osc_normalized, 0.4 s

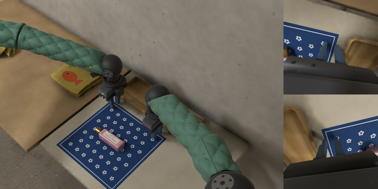R 773 -56 24, -1 0 -100, -100 -1 1, 22. L 773 172 23, 0 -1 -100, 100 1 0, 22. Camera 148 -572 1156, 48 46 -75, 68 -74 -1

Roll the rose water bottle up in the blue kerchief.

[0.008, 0.002, -0.090, -0.001, 0.002, 0.007, 0.60, 0.000, 0.002, -0.089, 0.000, 0.000, 0.000, 0.60]
